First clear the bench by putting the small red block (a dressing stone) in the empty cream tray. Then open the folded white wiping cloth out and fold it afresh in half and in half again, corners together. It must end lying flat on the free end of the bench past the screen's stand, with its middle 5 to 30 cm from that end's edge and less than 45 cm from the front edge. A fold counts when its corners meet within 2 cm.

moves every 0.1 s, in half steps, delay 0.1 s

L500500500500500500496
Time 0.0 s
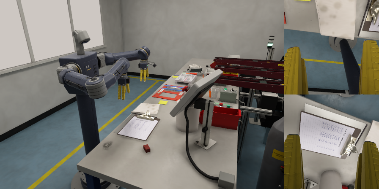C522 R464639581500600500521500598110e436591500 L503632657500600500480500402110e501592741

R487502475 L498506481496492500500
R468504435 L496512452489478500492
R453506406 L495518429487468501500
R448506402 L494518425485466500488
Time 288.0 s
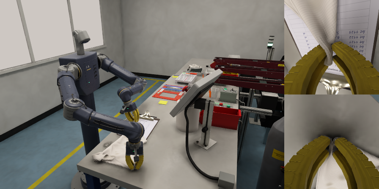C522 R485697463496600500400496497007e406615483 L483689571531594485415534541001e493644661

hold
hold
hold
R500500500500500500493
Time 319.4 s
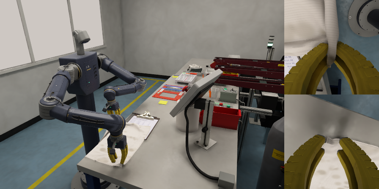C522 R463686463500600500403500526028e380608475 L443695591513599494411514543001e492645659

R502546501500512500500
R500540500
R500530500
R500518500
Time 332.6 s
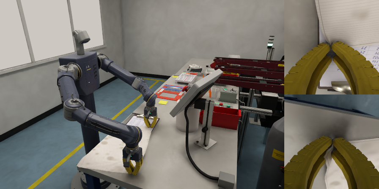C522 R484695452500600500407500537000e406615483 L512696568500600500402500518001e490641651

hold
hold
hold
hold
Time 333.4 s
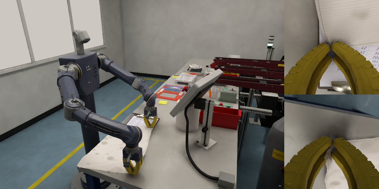C522 R484695452500600500407500537000e406615483 L512696568500600500402500518001e490641651

R500500491 L517482488501500498500
R501502487498502499500 L527482479499506493500
R501502487497502497500 L533490475494510489500
R500500485497502497500 L539496472493512486500
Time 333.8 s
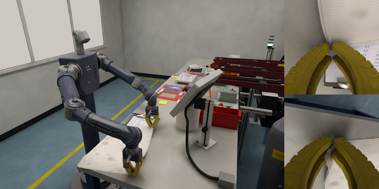C522 R484695450500600500407500537000e407615484 L516693565503600499402503521001e490638648

R499500482497502497500 L542498471494514484500
R501502483497502497500 L543500469495514482500
R503502484498502495500 L543500469493514481500
R506502483498504495500 L545502470494512484500
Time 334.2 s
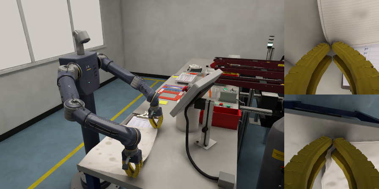C522 R484695447503600498408504539000e406616484 L525693558513599494406515530001e488636643

R507502484497504497500 L542502471494512484500
R511504485497504497500 L539504472496510485500
R511504485498504495500 L538504473497510488500
R514504484498504495500 L538504473497510488500
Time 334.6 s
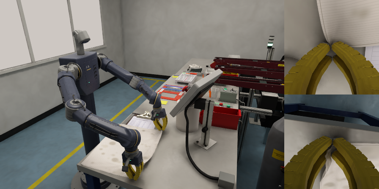C522 R486696443506600497409507541000e408617484 L534694552522597490410525537001e486633638

R513504486498502495500 L535504476497508488500
R510502493497502497500 L522504486497504492500
hold
hold
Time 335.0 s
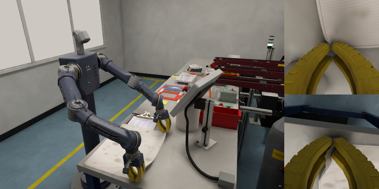C522 R488696441509599495410510543000e410618486 L539694548527595487414530541001e482630631

hold
hold
hold
hold
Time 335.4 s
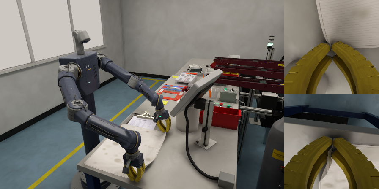C522 R488696441509599495410511543000e410618485 L539694548528595487414531541001e483630632

hold
hold
hold
hold
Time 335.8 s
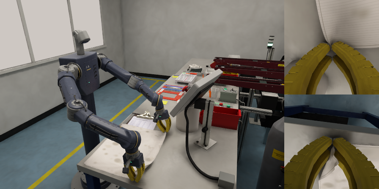C522 R488696441509599495410511543000e409618485 L539694548528595487414531541001e483630632

hold
hold
hold
hold
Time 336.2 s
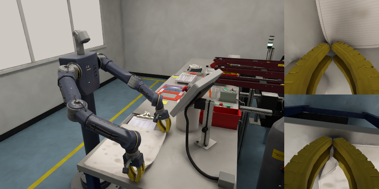C522 R488696441509599495410510543000e409618485 L539694548528595487414531541001e483630632

hold
hold
hold
hold
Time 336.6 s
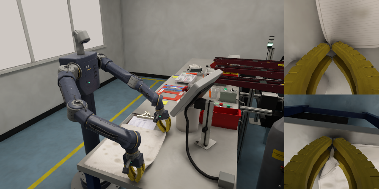C522 R488696441509599495410511543000e409618485 L539694548528595487414531541001e483630632

hold
hold
hold
hold
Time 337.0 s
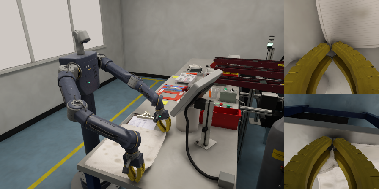C522 R488696441509599495410511543000e409618485 L539694548528595487414531541001e483630632

hold
hold
hold
hold
